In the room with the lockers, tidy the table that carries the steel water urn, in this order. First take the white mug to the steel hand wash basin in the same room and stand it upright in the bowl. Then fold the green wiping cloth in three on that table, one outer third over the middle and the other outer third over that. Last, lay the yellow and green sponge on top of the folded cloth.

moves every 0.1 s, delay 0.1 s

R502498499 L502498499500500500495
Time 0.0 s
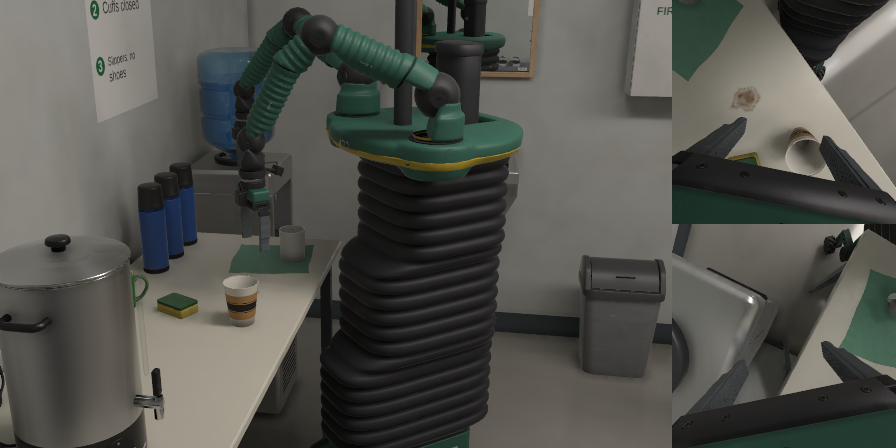C518 R424664891500600500547500412110e471541861 L447670726500600500547500412110e492537718

R503499497500502500500 L504497496
R506499492500505500500 L509494490500500500490
R509500485500509500500 L514490482
R512502479500513500500 L518488476500500500491
R515503474500516500500 L520487473
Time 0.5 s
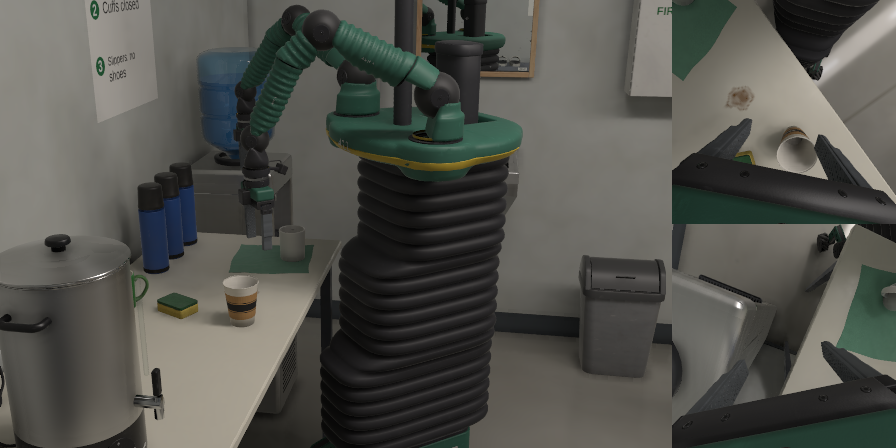C518 R426665887500600500539500408110e471539859 L451668721500600500547500412088e494534716

R516503473500518500500 L521486472500500500491
R515503473500518500500 L521486472
R515503473500518500500 L521487473500500500491
R515503474500518500500 L520487473
R515503474500518500500 L520486473500500500491
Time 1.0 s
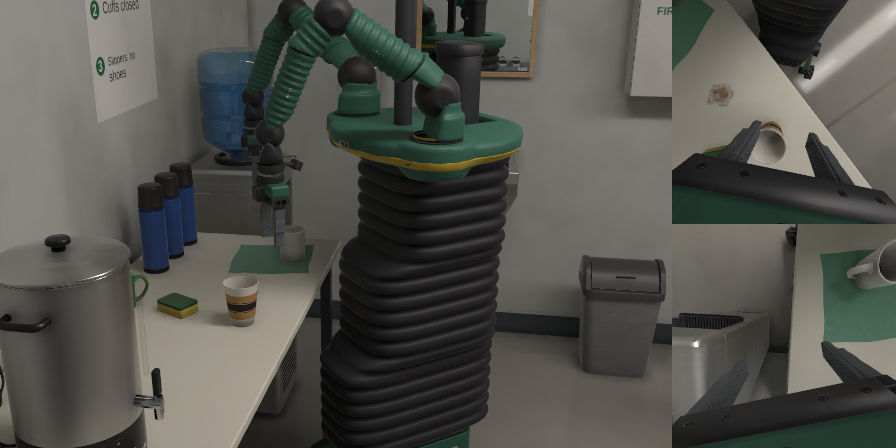C518 R434668872500600500504500400110e468532851 L462661705499600500547500412068e502524706

R515504474500518500500 L520486473
R515504474500518500500 L521487474500500499491
R515503475500518500500 L521487474
R514503475500518500500 L521486473500500499490
R514503474499518500500 L521486473
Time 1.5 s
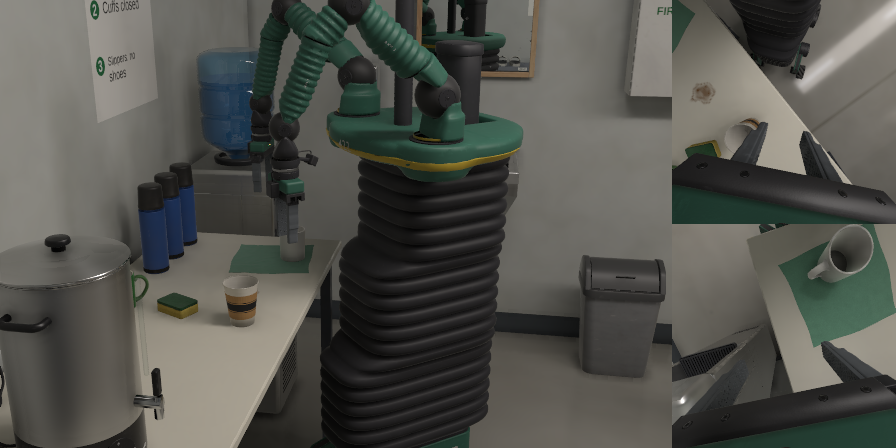C518 R441671859500600501471500404110e464529844 L473654692500600500547500412040e511517697

R515503474499518500500 L521487473500499500491
R515503475500518500500 L520487473
R515503475500518500500 L520486473500500500495
R515503474500518500500 L518488477
R515504474500518500500 L515491482
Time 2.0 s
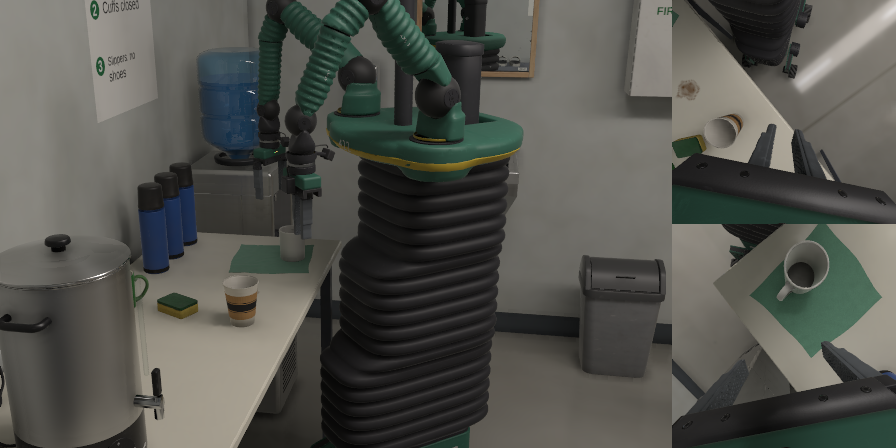C518 R448673845500600500441500419110e461528838 L482648678500600501547501412026e521512691

R515504473500518500500 L510494488
R516504473500518500500
R518506469500516500500 L502498499
R520510463500515500500
R522513460499511500500
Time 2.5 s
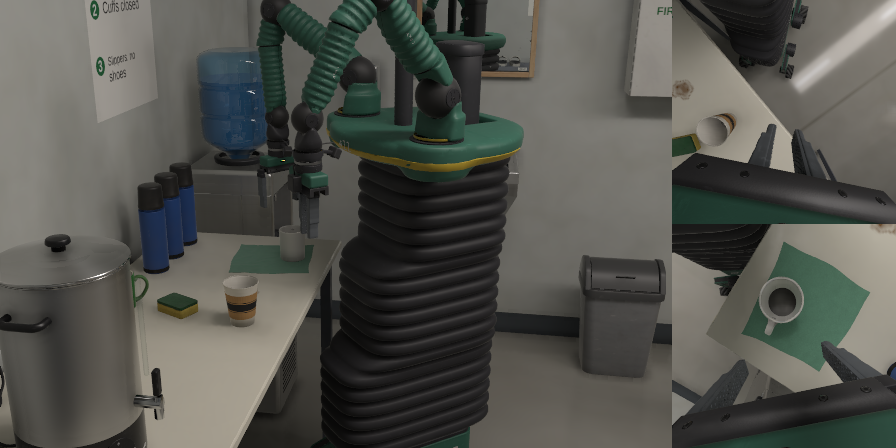C518 R456677832500600501421501439110e457529834 L485646675500600500547500412026e523511690

R522515460
R519514466500501501500
R515510475
R509505485
hold
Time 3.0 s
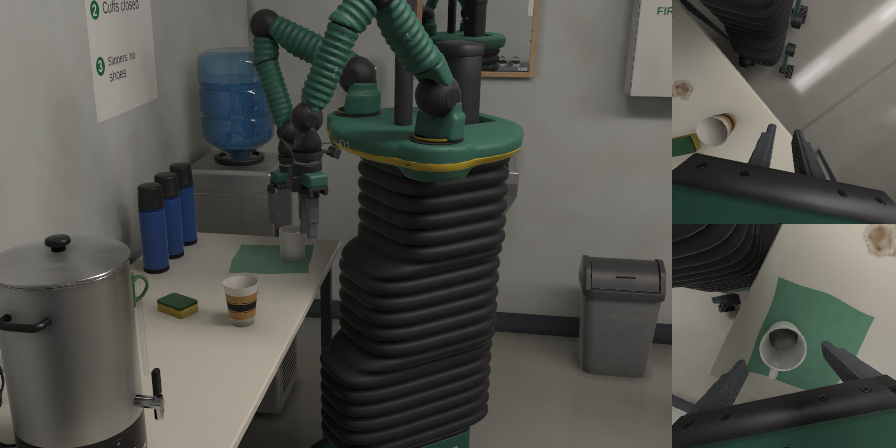C518 R465684815500600501416500445110e449541832 L485646675500600500547500412026e523511690

hold
hold
hold
R501498500
R502497500 L502498499
hold
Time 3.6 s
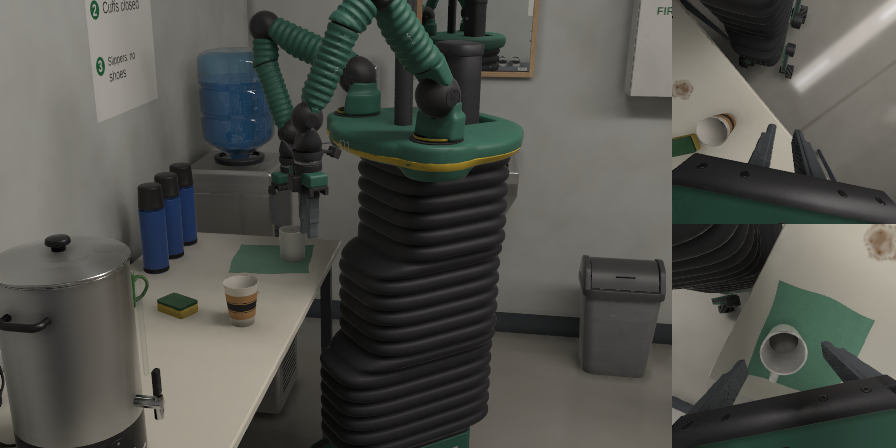C518 R465684815500600500416500445110e449541832 L485646675500600500547500412026e523511690

hold
hold
R501506500
R501514500
R501522500
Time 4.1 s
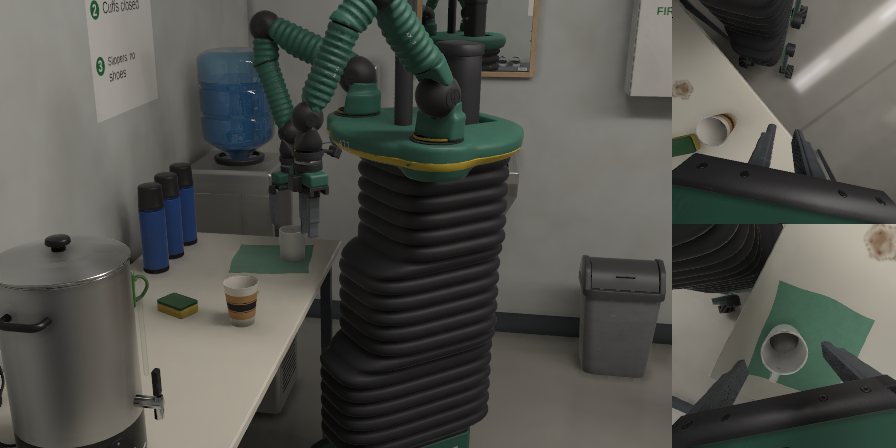C518 R466686815500600500416500445110e448545833 L485646675500600500547500412026e523511690

R502528500
R502531501499500500500
R502530501
R501523501
R501515500
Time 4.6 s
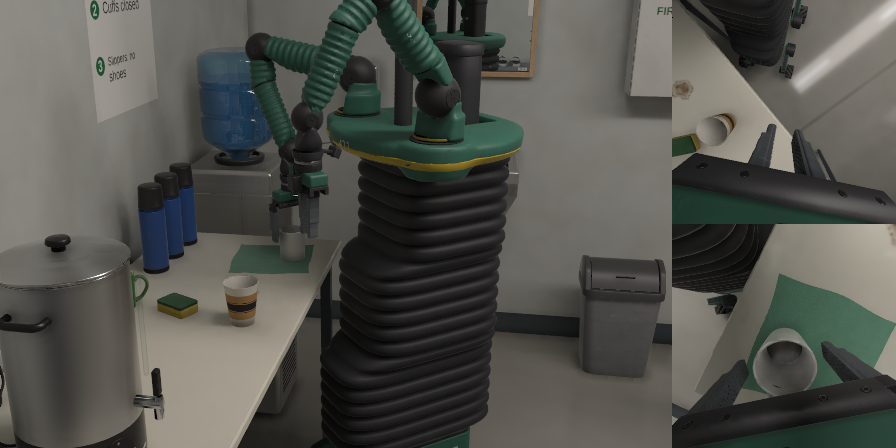C518 R466700815500600499417500445110e445559836 L485646675500600500547500412026e523511690

R502507500
hold
hold
R501498500500500500460
R501498500500500500460
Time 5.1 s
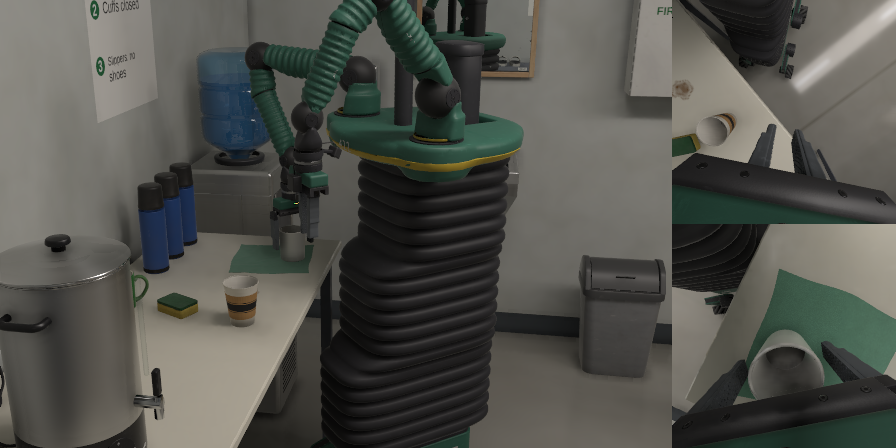C518 R466704815500600499417500445110e444564837 L485646675500600500547500412026e523511690

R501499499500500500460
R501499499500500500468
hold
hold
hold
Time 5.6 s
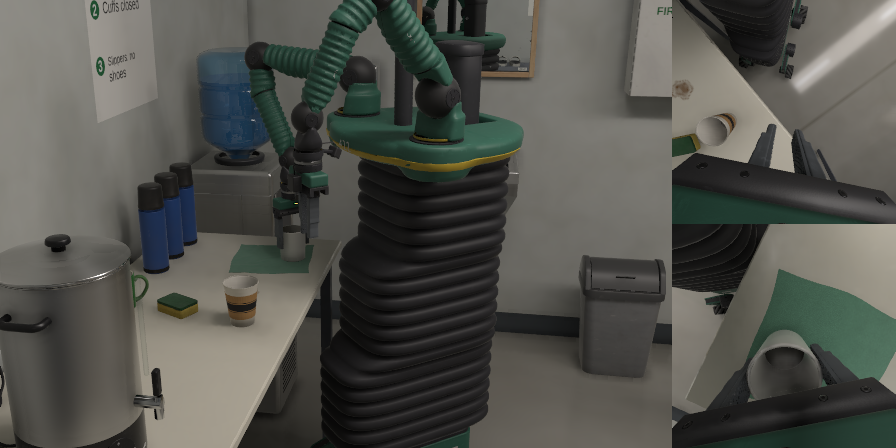C518 R466704815500600500417500445079e444564836 L485646675500600500547500412026e523511690

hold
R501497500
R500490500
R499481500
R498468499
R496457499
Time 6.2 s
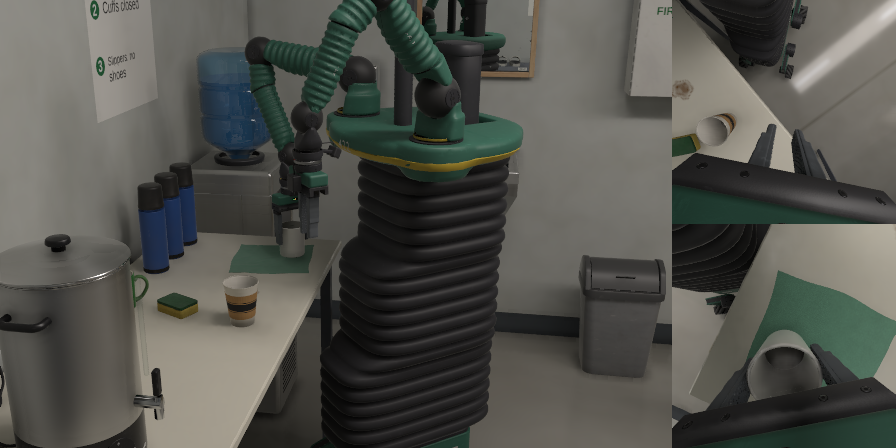C518 R465697816500600499417500445080e445556836 L485646675500600500547500412026e523511690

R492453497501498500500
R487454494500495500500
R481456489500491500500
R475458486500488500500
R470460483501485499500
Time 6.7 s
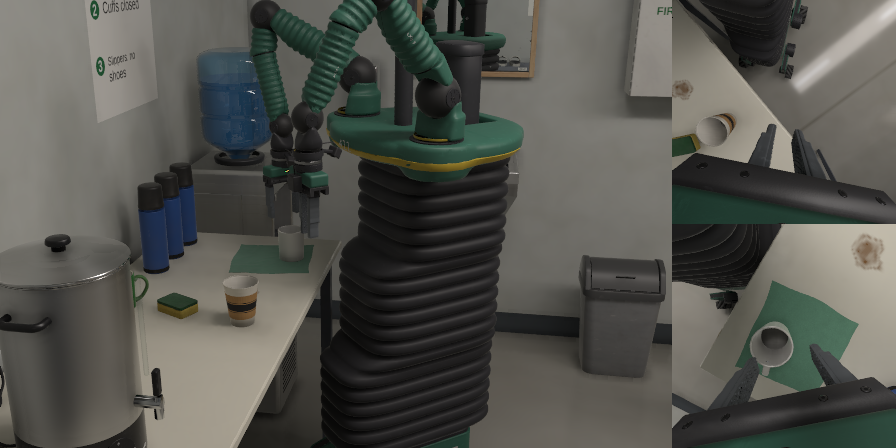C518 R456674812499600500423499436063e453528820 L485646675500600500547500412026e523511690

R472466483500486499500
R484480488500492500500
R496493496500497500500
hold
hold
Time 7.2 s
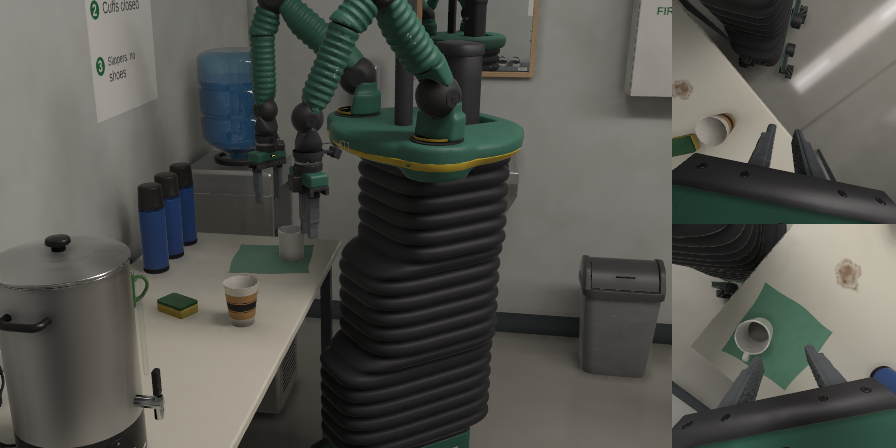C518 R449666807500600500432500426063e458520807 L485646675500600500547500412026e523511690

R506504503500502500540
R512510506500504500540
R519518509500506500540
R525523512500508500500
R528526514500509501500
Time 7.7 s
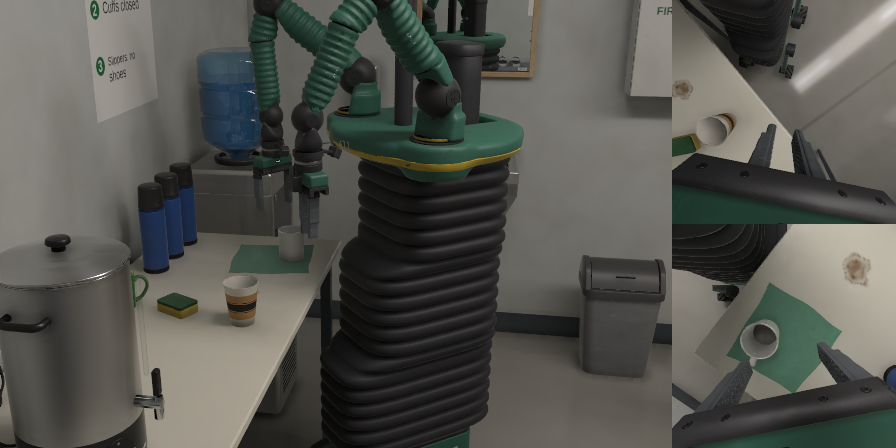C518 R456673811501600500427501432109e453527817 L485646675500600501547500412026e523511690

R526527514500509501500
R522529510500507500500
R516531507500505500500
R510531503
R504531501500501501500
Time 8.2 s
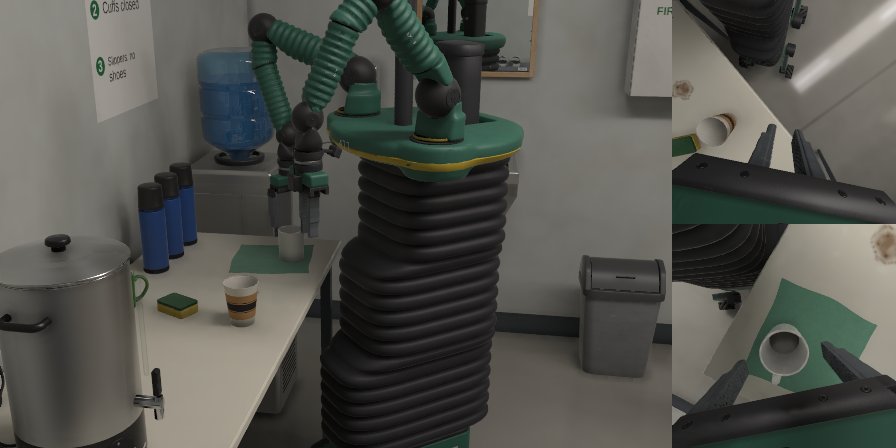C518 R465688816500600500420500441109e448543831 L485646675500600500547500412026e523511690

R502531500
R502530500
R501525500
R501518500
R501508500
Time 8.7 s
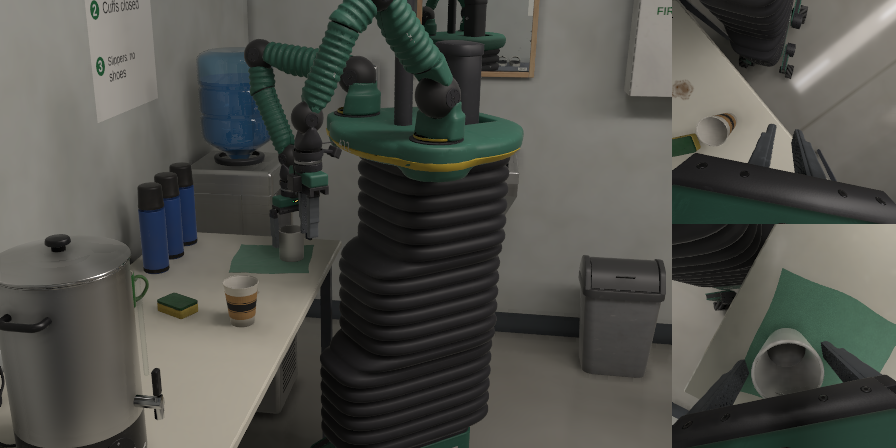C518 R465704816500600500419500441109e444562836 L485646675500600500547500412026e523511690

R501501499
hold
R501498499500500500460
R501498500500500500460
R501499500500500500460
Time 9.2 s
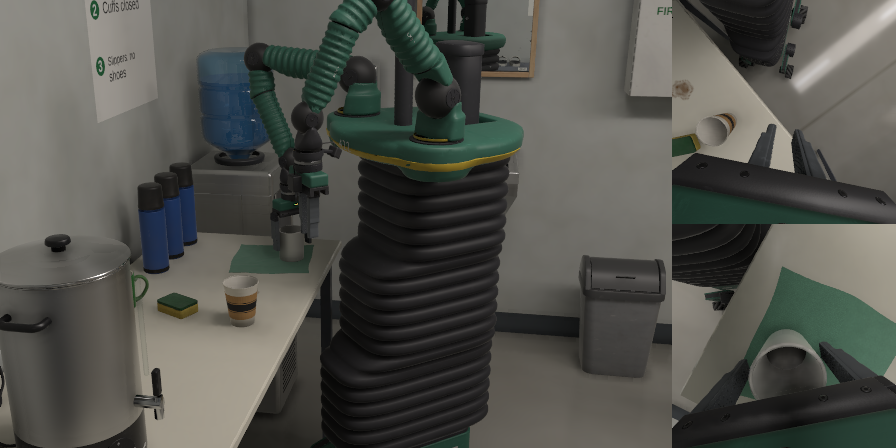C518 R465705816500600500419500441097e444564836 L485646675500600500547500412026e523511690

R501499500500500500470
hold
hold
hold
hold
hold
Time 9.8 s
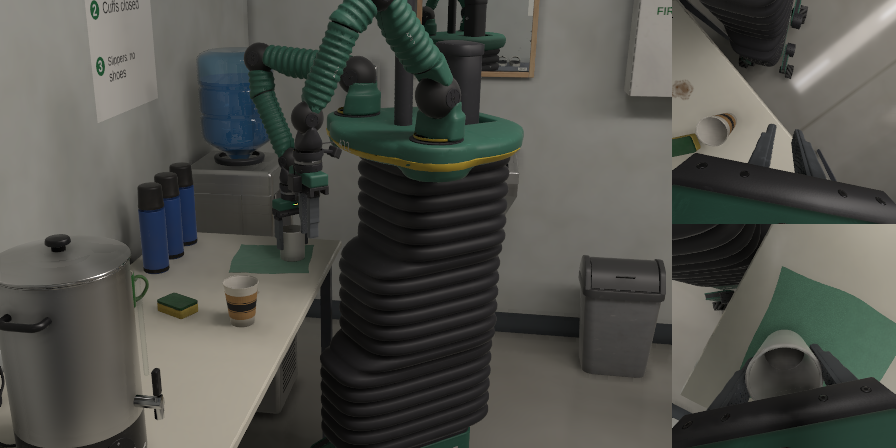C518 R465705816500600500419500441078e444564836 L485646675500600500547500412026e523511690

hold
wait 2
R501489499
R499479499
R498467499
R497460498
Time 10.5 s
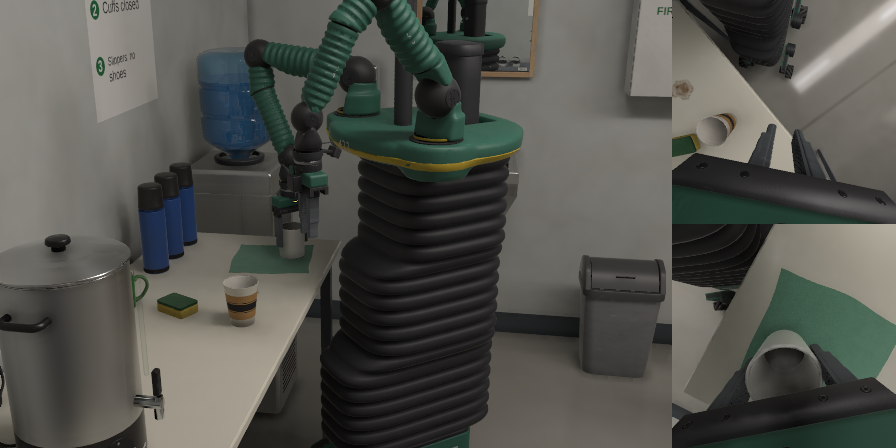C518 R464700816500600500419500441078e445556834 L485646675500600500547500412026e523511690

R495457497500499500500
R492458495500497500500
R485458491500493500500
R479457488501490500500
R472457484501488500500
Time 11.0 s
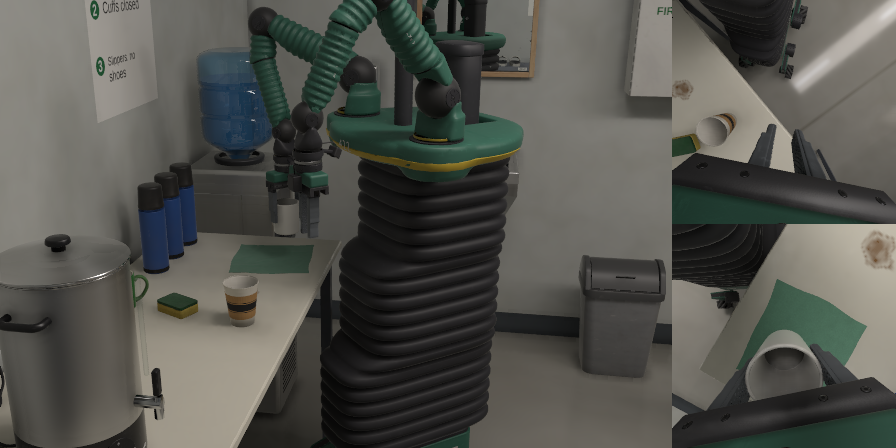C518 R459678813500600500424500435078e452530821 L485646675500600500547500412026e523511690

R468459481500486500500
R466460480500484501500
R467460480500484501500
R468461481501484500500
R470464482501486500500
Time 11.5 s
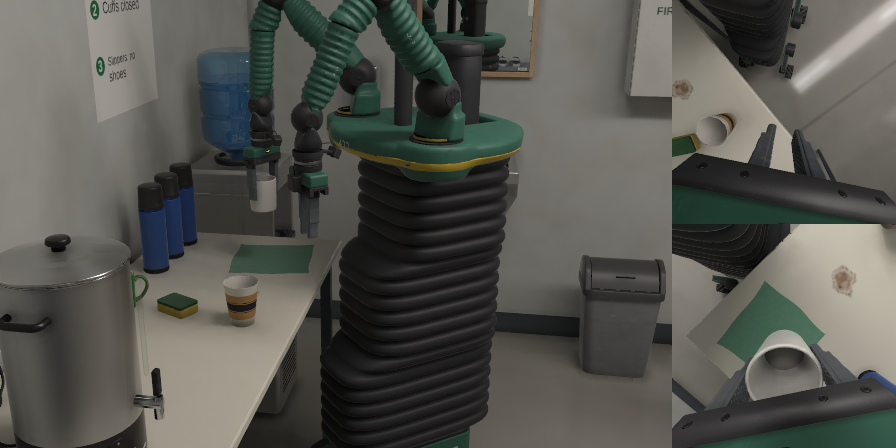C518 R444660804500600500441500419078e462515801 L485646675500600500547500412026e523511690

R477472486500489501500
R485481492500493501500
R493490497
hold
hold
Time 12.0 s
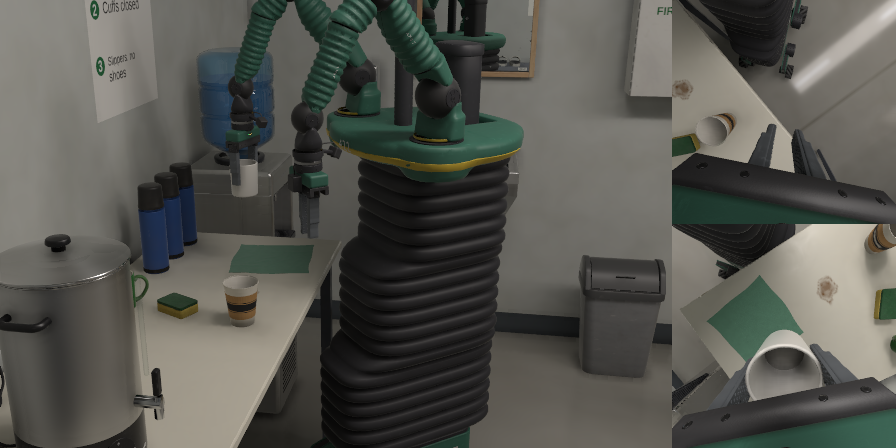C518 R433648798500600500455500410078e470510793 L485646675500600500547500412026e523511690

hold
hold
R502497500
B498500496
B491499485
B481497469
